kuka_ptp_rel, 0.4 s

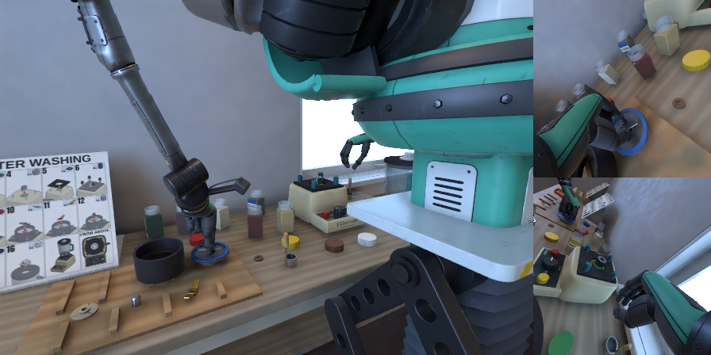R joints -61 139 14 77 -148 -45 -119, 539 -271 150, 12 24 -96, 42 87 26, 10, tips 15 35 124, 21 59 125, 4 60 125, -12 60 122, -27 62 109. L joints -53 133 -2 123 157 28 -41, 368 288 38, 0 0 -100, -95 30 0, 5, tips 15 -33 125, 16 -61 126, 7 -44 65, -10 -42 58, -21 -41 52. Torso joints 337. Base. Camera -214 372 343, 90 -37 -24, -38 -92 -3

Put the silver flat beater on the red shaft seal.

R: GRIP(9.8)
L: GRIP(12.4)
L: SET_thumb({thumb_x -0.1, thumb_y 7.1, thumb_z -0.3})
L: SET_index({index_x -0.6, index_y -6.3, index_z -0.3})
L: SET_middle({middle_x 0.1, middle_y 0.4, middle_z 1.0})
L: SET_ring({ring_x 0.1, ring_y 0.2, ring_z 1.1})
L: SET_little({little_x -0.2, little_y 0.5, little_z 1.0})
